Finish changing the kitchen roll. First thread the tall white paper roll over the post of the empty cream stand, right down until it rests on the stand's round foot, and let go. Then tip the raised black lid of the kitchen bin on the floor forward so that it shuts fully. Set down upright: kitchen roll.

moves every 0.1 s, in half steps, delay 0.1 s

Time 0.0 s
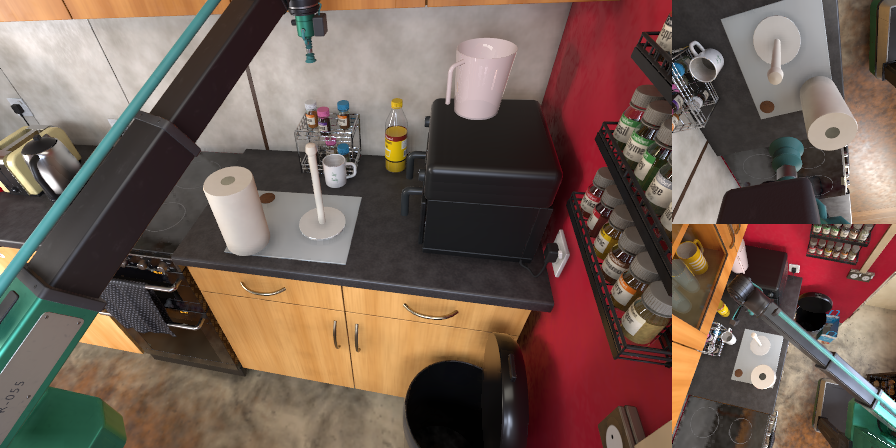C544 R477579455500600500478500402040e464541436

hold
R490508498
R472520494
R450534488
R428548482
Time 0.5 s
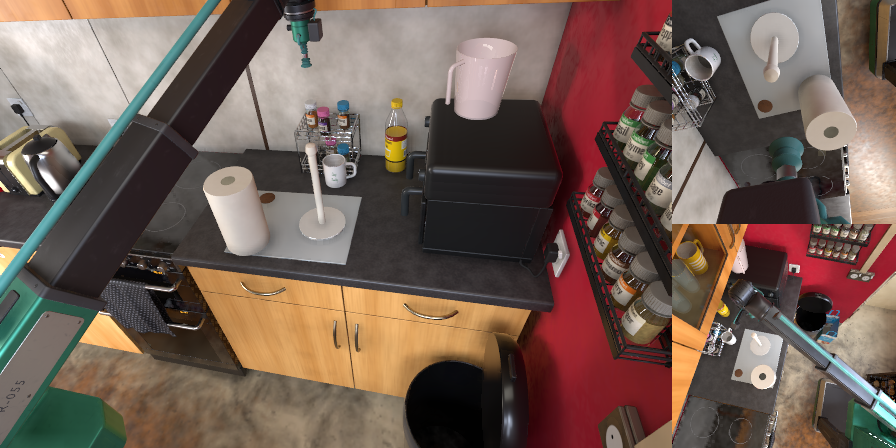C544 R473582454500600500478500402040e461543436

R418554480
R412556478
R412556478
R410558478
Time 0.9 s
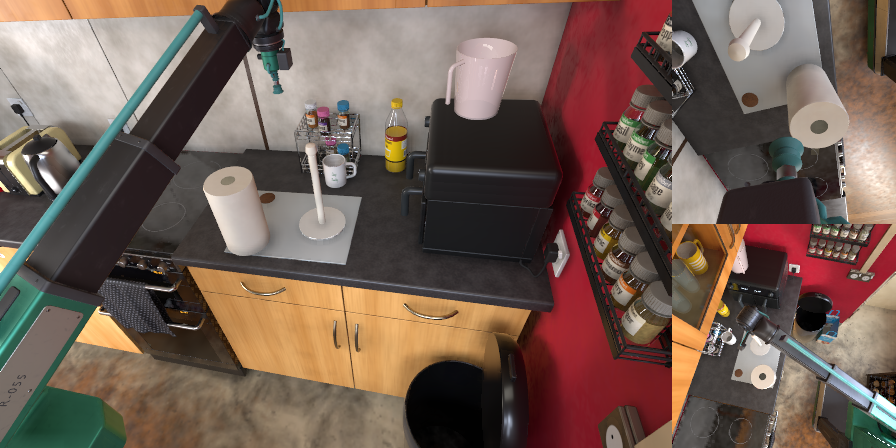C544 R454594450500600500478500402040e445554431

R410562478
R412564478
R416564476
R414564476
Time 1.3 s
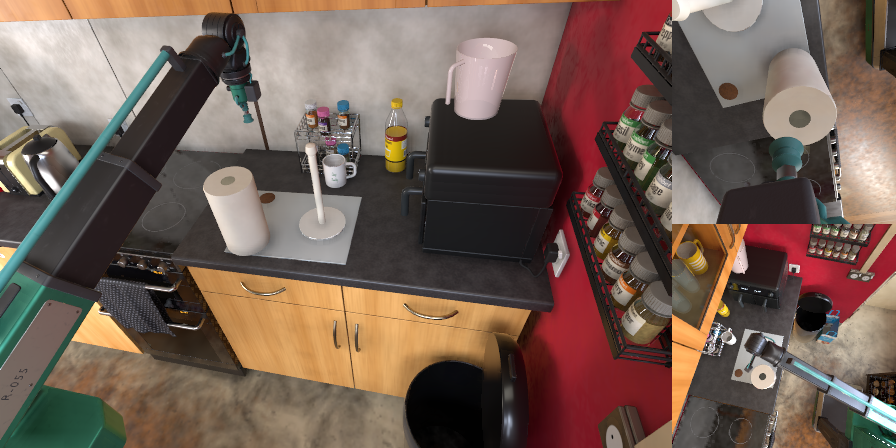C544 R435608445500600500478500402040e427567425

R416564478
R418562480
R432550484
R454536488
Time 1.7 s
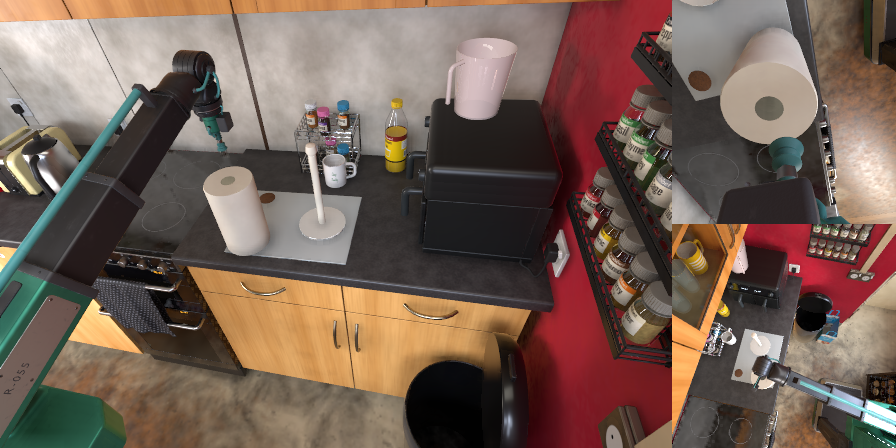C544 R416622440500600500478500402040e409580419

R476522492
R490510496
R498500500
hold
